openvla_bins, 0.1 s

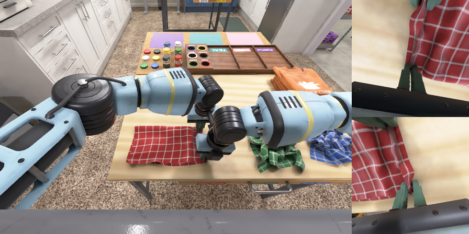R 107 143 516, -12 60 79, 99 7 10, 13. L 97 48 589, 1 60 80, -100 1 0, 5. Base. Head 0 53. Camera 1271, 0 -61 -80

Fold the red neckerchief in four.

127 128 128 128 127 128 20 128 128 128 128 128 128 16 128 128 128 128 128
